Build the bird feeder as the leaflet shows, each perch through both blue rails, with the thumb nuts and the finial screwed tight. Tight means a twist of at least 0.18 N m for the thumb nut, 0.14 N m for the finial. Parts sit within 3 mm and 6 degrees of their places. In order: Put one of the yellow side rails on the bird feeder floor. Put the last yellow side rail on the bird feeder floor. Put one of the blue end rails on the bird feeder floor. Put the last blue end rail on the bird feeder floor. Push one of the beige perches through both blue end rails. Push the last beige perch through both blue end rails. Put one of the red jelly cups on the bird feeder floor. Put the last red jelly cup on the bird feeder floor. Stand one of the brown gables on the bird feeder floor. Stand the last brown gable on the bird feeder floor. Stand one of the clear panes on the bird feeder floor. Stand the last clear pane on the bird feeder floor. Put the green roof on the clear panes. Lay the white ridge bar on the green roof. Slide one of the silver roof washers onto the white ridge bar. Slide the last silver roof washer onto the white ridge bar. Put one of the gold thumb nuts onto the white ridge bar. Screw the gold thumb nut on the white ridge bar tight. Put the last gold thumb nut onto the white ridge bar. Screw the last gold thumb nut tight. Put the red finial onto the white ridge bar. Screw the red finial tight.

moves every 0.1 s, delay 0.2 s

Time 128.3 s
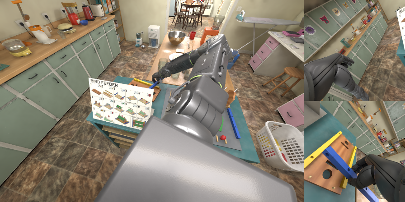C552 R509640405510599513421500561011t513527604i520550605m506550605r491535547l482535543e559547344 L375590252481597518569526432081t513510603i518411604m503410605r489410602l476412586e401549151 E440552

B546491534
B539492529
B531493523
R503498496 B521495516
B510498508
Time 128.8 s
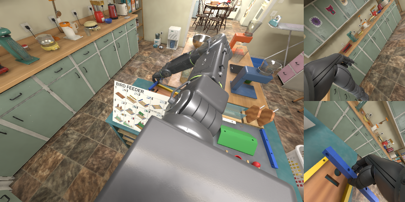C552 R510640405510599513421500562011t513527604i520550605m506550605r491535547l482535543e561546343 L375590251482597518569526432081t513510603i518411604m503410605r489410602l476412586e403549150 E440552

hold
hold
hold
hold
hold
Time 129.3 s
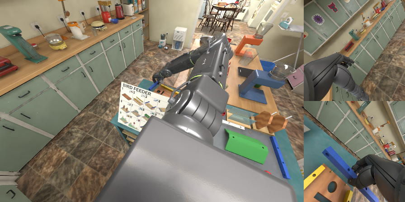C552 R510640405510599513421500562011t513527604i520550605m506550605r491535547l482535543e560546344 L375590251481597518568526432081t513510603i518411604m503410605r489410602l476412586e401549151 E440552

hold
hold
hold
Rt503518493m499492496r500501500
hold
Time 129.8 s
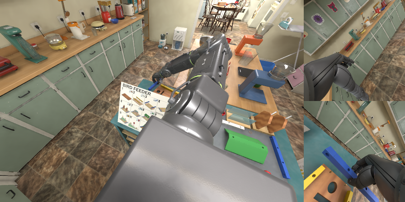C552 R509640405510599513421500562011t513527604i520550605m506550605r491535547l482535543e560547344 L375590251482597518569526432081t513510603i518411604m503410605r489410602l476412586e401549151 E440552

hold
R499503498
R499506498
R497511498501499500500
R496515498
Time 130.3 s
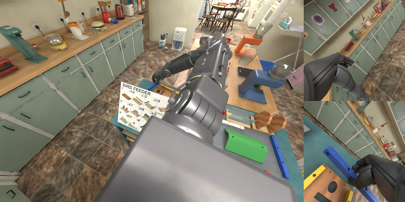C552 R509640405510599513421500562011t513527604i520551605m506550605r491536547l482535543e560547344 L375590251481597518569526432081t513510603i518411604m503410605r489410602l476412586e401549151 E440552

R495517498
R494518499500499500500
R494519499t501517494m499492497
R495519499501499500500
R496515499501499500500
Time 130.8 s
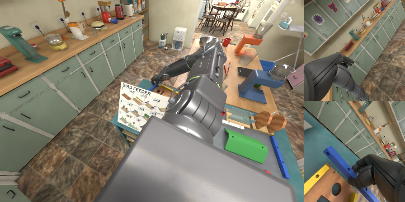C552 R507647405510599513420499561011t513527604i520551605m506550605r491536547l482535543e558552345 L375590251481597518569526432081t513510603i518411604m503410605r489410602l476412586e401549151 E440552

R498511498501499500500
hold
R500502498
hold
hold
